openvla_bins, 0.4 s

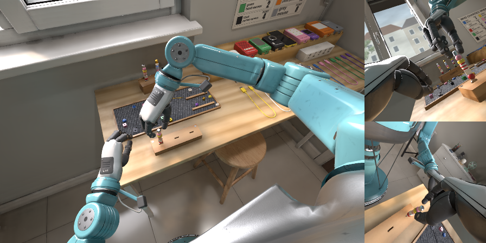R -69 24 508, -1 60 80, -71 56 -43, 15, tips 16 26 125, 16 68 126, 7 44 74. L -164 59 534, 11 -29 95, 17 95 27, 2, tips 15 -38 124, 21 -55 125, 4 -56 125. Base. Camera 522, 0 -60 -80

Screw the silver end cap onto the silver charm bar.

128 128 127 129 71 53 23 127 131 129 127 126 128 128 127 128 128 128 128 128 128 128 6 128 128 128 128 128 128 128 128 128 128 128 128
